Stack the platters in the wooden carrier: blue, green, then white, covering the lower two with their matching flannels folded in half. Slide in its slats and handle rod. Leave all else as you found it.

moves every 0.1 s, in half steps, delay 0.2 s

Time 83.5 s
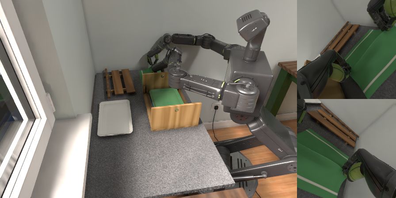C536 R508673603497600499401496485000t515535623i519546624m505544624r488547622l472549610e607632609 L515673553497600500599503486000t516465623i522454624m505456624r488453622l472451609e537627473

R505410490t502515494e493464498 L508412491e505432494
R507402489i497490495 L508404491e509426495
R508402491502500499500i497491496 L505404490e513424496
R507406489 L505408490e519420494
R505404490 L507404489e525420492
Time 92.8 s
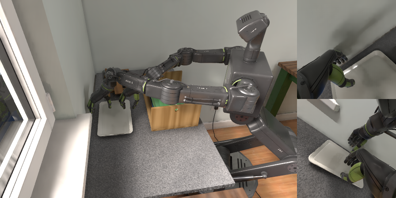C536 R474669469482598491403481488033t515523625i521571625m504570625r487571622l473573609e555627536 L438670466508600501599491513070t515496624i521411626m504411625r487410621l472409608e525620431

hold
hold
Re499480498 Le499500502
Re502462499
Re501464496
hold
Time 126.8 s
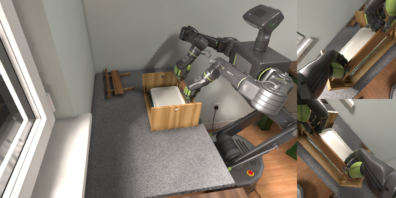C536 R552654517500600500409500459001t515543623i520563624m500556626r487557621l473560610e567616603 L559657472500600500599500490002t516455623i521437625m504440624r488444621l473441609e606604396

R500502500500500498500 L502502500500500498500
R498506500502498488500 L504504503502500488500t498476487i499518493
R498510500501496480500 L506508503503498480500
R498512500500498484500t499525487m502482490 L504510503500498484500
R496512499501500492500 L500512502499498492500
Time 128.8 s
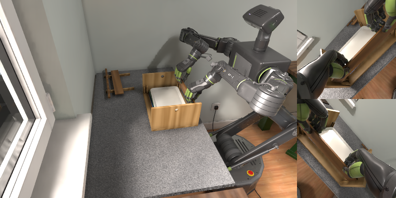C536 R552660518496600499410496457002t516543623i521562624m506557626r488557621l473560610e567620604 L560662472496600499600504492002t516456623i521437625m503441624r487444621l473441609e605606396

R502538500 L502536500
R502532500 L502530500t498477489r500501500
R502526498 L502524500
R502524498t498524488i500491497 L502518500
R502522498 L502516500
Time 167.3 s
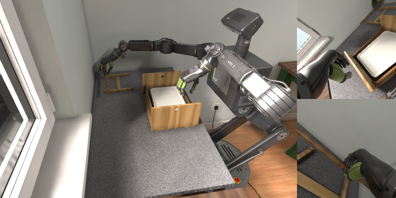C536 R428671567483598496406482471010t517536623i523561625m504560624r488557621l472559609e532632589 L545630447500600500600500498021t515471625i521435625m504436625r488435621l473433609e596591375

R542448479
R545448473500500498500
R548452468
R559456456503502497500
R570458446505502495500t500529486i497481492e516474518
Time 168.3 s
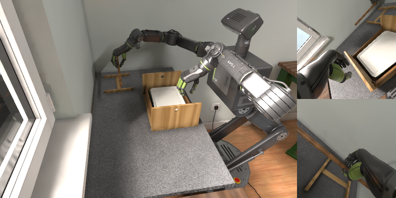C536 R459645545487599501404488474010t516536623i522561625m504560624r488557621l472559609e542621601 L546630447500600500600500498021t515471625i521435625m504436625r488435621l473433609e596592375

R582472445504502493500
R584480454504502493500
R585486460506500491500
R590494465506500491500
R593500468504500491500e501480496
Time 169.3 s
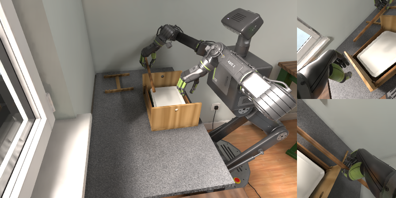C536 R505638525498599510403500477010t516536623i522561625m504560624r488557621l472559609e540611597 L546630447500600500600500498021t515471625i521435625m504436625r488435621l473433609e596591375

R578508471506500491500e486464470
R555516474e493464476
R532526477505500497500t500528488i498482493e489476475
R516534477507500497500e486482472
R505536477t499527488i498483493e490482471
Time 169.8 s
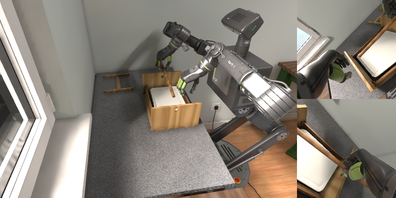C536 R526641517504599516403507477010t515535624i522560625m504559624r488557621l472559609e537604590 L546630447500600500600500498021t515471625i521435625m504436625r488435621l473433609e596591375

R503528480502500498500t499526488m501493497r501497499e490490479
R503516486502500500500i499483493e491496484
R502508490t499525489i500484494
R502504492t500525489r500497499
R501502494
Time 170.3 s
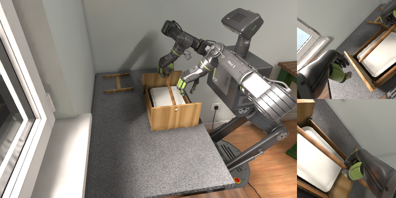C536 R527647513504598519403509478010t515535624i520561625m504559624r488557621l472559609e534601584 L546630447500600500600500498021t515471625i521435625m504436625r488435621l473433609e596592375

R501502496
hold
R502502498
hold
hold
hold
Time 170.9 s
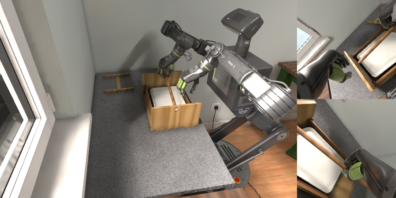C536 R527647511504598518403508478010t515535624i520561625m504559624r488557621l472559609e534601583 L546630447500600500600500498021t515471625i521435625m504436625r488435621l473433609e596591375

hold
R500502502
hold
R500502502
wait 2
R499504496498498500500
R498506491496498499500
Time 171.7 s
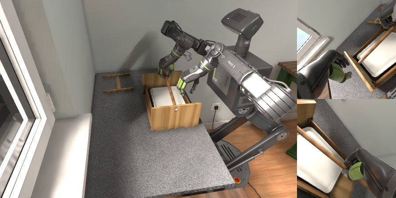C536 R527647512504598518403508478010t515535624i520561625m504559624r488557621l472559609e534601583 L546630447500600500600500498021t515471625i521435625m504436625r488435621l473433609e596591375

R498506491494498501500
R498506491494498501500
R500506492496498499500
R500504490
R501502488
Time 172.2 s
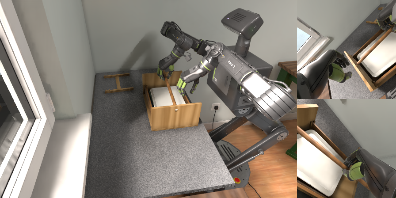C536 R526648509504599514403508475010t515535624i520561625m504559624r488557621l472559609e533603583 L546630447500600500600500498021t515471625i521435625m504436625r488435621l473433609e596591375

R502504490
R502504490
R502502490
hold
hold
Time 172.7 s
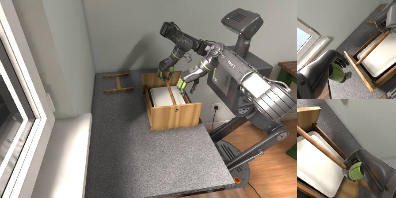C536 R526649506505599514403508475010t515535624i520561625m504559624r488557621l472559609e532602580 L546630447500600500600500498021t515471625i521435625m504436625r488435621l473433609e596591375

hold
R504504481
R507508459
R508508448
R508508448
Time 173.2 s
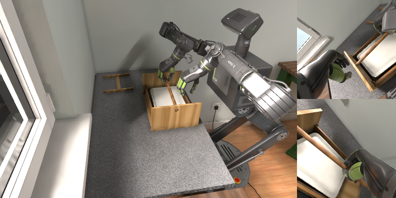C536 R527649502505599514404508475010t515535624i520561625m504559624r488557621l472559609e530601575 L546630447500600500600500498021t515471625i521435625m504436625r488435621l473433609e596591375

R506510454498500502500
R506510464496500501500
R504514482492500498500t500524489m500494497e497500493
R500518498488500497500e500510516
R501518504486500499500
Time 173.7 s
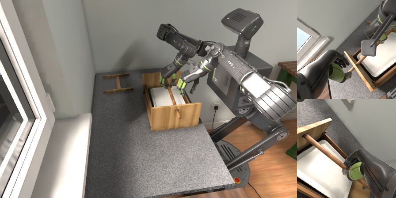C536 R529652491505599512404508475010t515535624i520561625m504559624r488557621l472559609e526600564 L546630447500600500600500498021t515471625i521435625m504436625r488435621l473433609e596591375

R501518504488500499500t500526489i500483493
R499514504492500498500t501527488i500482493m501493498
R499508506496500499500t501529487i500480492m501491497l500498500
hold
hold
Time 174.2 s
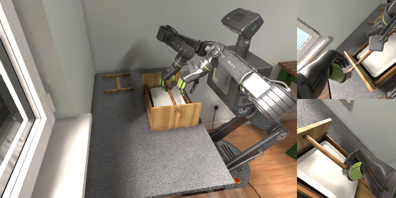C536 R528655492506600503404507474010t515535623i522560625m505559625r488557621l472558609e526605569 L546630447500600500600500498021t515471625i521435625m504436625r488435621l473433609e596591375

Rt500528488i498482493m500492497
Rt500527489m500493497
R502502502t499525490i498483493
R501502506t499524490i498484493m500494497r500498499
R500502510t499523491i498485494m500494498
R500500510t499522492
R500500510t499521492i499486495
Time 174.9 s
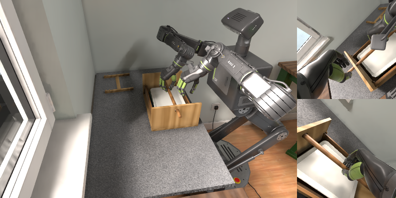C536 R528656492506600503404507475010t515535624i521560625m504559625r488557621l472557609e527605571 L546630447500600500600500498021t515471625i521435625m504436625r488435621l473433609e596591375

R500502510m500495498r500499500
R500502510t499520492
hold
Ri500486495
hold
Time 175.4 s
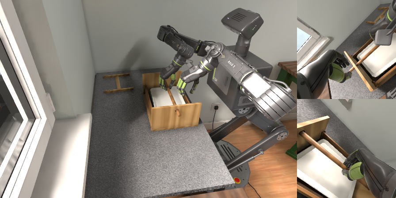C536 R528656495506600503404507474010t515534624i520560625m504559625r488557621l472557609e528606573 L546630447500600500600500498021t515471625i521435625m504436625r488435621l473433609e596591375

hold
R499502512
R499502522
R498502526
R497502524
R498502516
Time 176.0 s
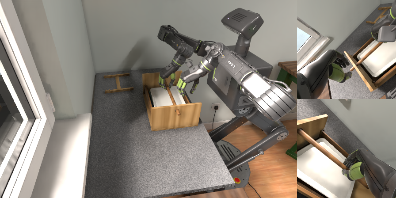C536 R528656499506600503404507475010t515534624i521560625m504559625r488557621l472557609e529607578 L546630447500600500600500498021t515471625i521435625m504436625r488435621l473433609e596591375

hold
hold
hold
R500500500t500510497i499493498m500497499r500499500
R500494500t500499500i500499500m500499500r500499500
R500480500t500498500i500502500m500502500r500502500l500502500
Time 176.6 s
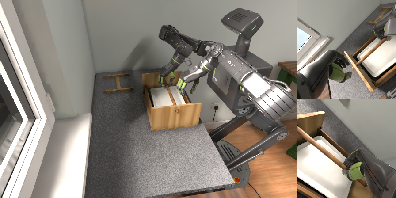C536 R527656501506600503404507474011t515534624i521560625m504559625r488557621l472557609e530607580 L546630447500600500600500498021t515471625i521435625m504436625r488435621l473433609e596591375

R502464500t500496500i500504500m500504500r500505500l500505500
R502448500t500490500i500511500m500511500r500509500l500510500
R502438500t500486500i500513500m500514500r500513500l500514501
R499436506
R495440513498498502500r500510500l500510500e521474517
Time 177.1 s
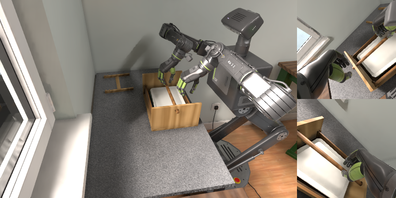C536 R527644501506600503404506474031t515524624i521570626m504569625r488566621l472567610e532602580 L546630447500600500600500498021t515471625i521435625m504436625r488435621l473433609e596591375

R489440532497496503500l500506499
R482440551499494504500
R477444563499494506500
R475448564497494505500
R480460551497496503500
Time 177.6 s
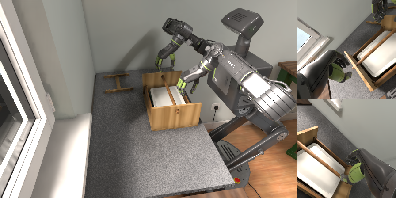C536 R523627511502600501404503471042t515518624i521575625m504575625r488576621l473577609e540599591 L546630447500600500600500498021t515471625i521435625m504436625r488435621l473433609e596591375

R486472534499496504500
R494486517
hold
R500502500
hold
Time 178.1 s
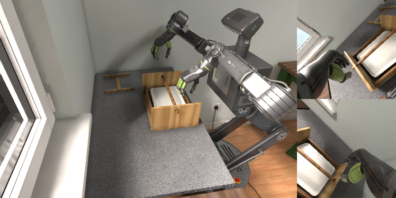C536 R520620520500600500405500468042t515518624i521575625m504575625r488576621l472577609e544601598 L546630447500600500600500498021t515471625i521435625m504436625r488435621l473433609e596591375

hold
hold
hold
hold
hold
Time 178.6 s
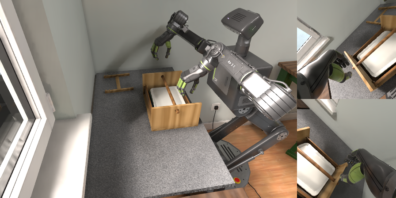C536 R519620519500600500405500468042t515518624i521575625m504575625r488576621l472577609e544601598 L546630447500600500600500498021t515471625i521435625m504436625r488435621l473433609e596591375

hold
hold
hold
hold
hold
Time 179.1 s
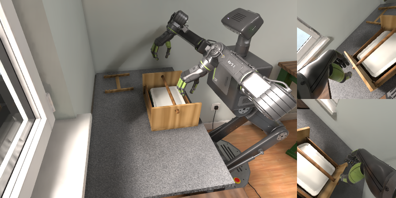C536 R519620519500600500405500468042t515518624i521575625m504575625r488576621l472577609e544601598 L546630447500600500600500498021t515471625i521435625m504436625r488435621l473433609e596591375

done
